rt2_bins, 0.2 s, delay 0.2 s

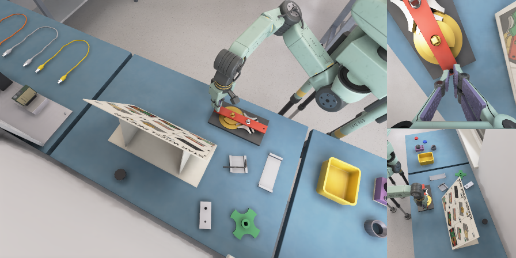R 633 -220 63, 1 1 -100, 99 13 1, 8. Base. Camera 942 94 776, -21 -34 -92, -87 49 2

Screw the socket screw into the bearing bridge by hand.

0 128 128 128 128 128 128 216 128 128 128
